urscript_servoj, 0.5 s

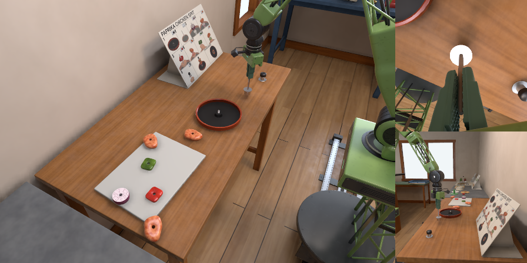R joints 6 25 125 0 30 130, 662 -62 112, 0 0 -100, 70 -71 0, 7. Torso joints 605. Base. Camera 345 1008 815, 35 -63 -69, -88 -48 -1
servoj([0.1024, 0.4408, 2.1796, -0.0029, 0.5244, 2.2622])
rq_move(238)
set_torso([0.605])
set_base([0.000, 0.000, 0.0000])

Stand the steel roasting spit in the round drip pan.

servoj([0.1024, 0.4036, 2.1560, -0.0025, 0.5854, 2.2618])
rq_move(254)
